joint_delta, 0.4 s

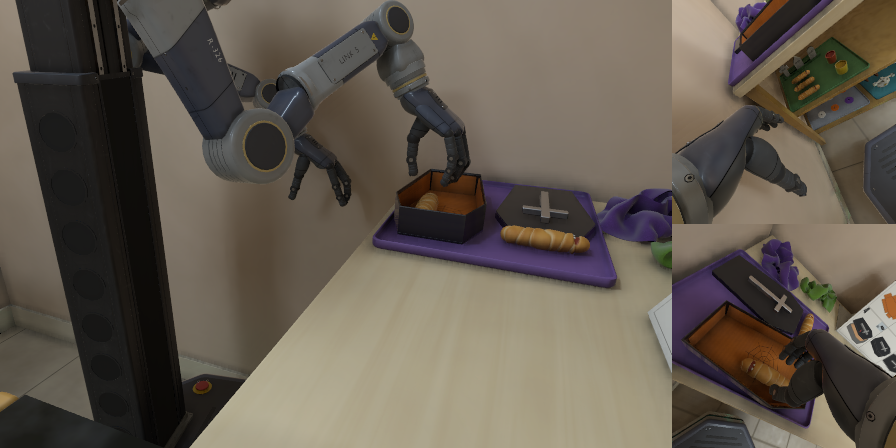R joints -31 32 -23 85 -15 -100 58, 444 77 887, -12 3 -99, 98 -19 -12, 42, tips 15 18 125, 21 76 126, 4 75 126, -12 75 121, -28 78 109. L joints 0 -54 19 119 40 -35 -39, 209 260 762, 0 0 -100, -100 9 0, 96, tips 15 12 123, 21 -106 124, 4 -106 125, -13 -107 122, -28 -104 102. Torso joints 609. Base. Camera 423 -705 1102, -16 91 -38, 98 18 2

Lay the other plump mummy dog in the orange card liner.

R541485494525522554401501t500499500i500500500m500499499r500500500l500500500 B500500500
